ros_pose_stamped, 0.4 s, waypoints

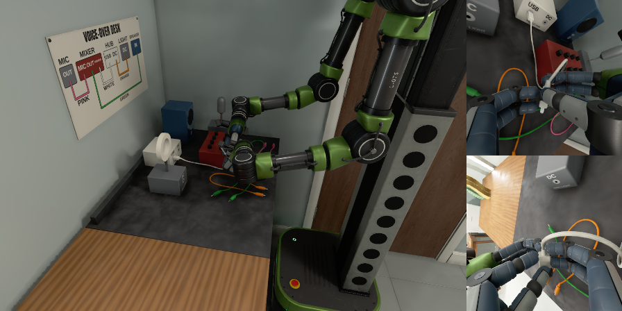R 493 98 123, 17 68 -71, 29 -72 -63, 10, tips 0 -15 129, 12 10 131, -12 15 131. L 483 89 117, 44 -64 -63, -25 -76 60, 15, tips 0 16 129, 12 -16 131, -12 -16 131. Base. Camera 329 951 688, 14 -83 -54, -98 -18 2
right_pose: {position: {x: 0.4934, y: 0.0981, z: 0.1230}, orientation: {x: -0.918, y: -0.108, z: -0.133, w: 0.357}}
right_gripper: {position: 0.0104}
right_thumb: {thumb_x: 0.0000, thumb_y: -0.0154, thumb_z: 0.1288}
right_index: {index_x: 0.0115, index_y: 0.0096, index_z: 0.1308}
right_middle: {middle_x: -0.0115, middle_y: 0.0147, middle_z: 0.1305}
left_pose: {position: {x: 0.4829, y: 0.0888, z: 0.1169}, orientation: {x: 0.902, y: -0.039, z: 0.260, w: 0.343}}
left_gripper: {position: 0.0152}
left_thumb: {thumb_x: 0.0000, thumb_y: 0.0164, thumb_z: 0.1286}
left_index: {index_x: 0.0115, index_y: -0.0159, index_z: 0.1313}
left_middle: {middle_x: -0.0115, middle_y: -0.0159, middle_z: 0.1306}
base: {forward: 0.0000, left: 0.0000, turn_left: 0.000}

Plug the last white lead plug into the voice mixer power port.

right_pose: {position: {x: 0.4934, y: 0.0978, z: 0.1228}, orientation: {x: -0.918, y: -0.108, z: -0.133, w: 0.357}}
right_gripper: {position: 0.0000}
right_thumb: {thumb_x: 0.0000, thumb_y: -0.0116, thumb_z: 0.1270}
right_index: {index_x: 0.0115, index_y: 0.0062, index_z: 0.1287}
right_middle: {middle_x: -0.0115, middle_y: 0.0108, middle_z: 0.1285}
left_pose: {position: {x: 0.4724, y: 0.1025, z: 0.1306}, orientation: {x: 0.902, y: -0.039, z: 0.260, w: 0.343}}
left_gripper: {position: 0.0161}
left_thumb: {thumb_x: 0.0000, thumb_y: 0.0171, thumb_z: 0.1295}
left_index: {index_x: 0.0115, index_y: -0.0164, index_z: 0.1303}
left_middle: {middle_x: -0.0115, middle_y: -0.0155, middle_z: 0.1306}
base: {forward: 0.0000, left: 0.0001, turn_left: 0.000}
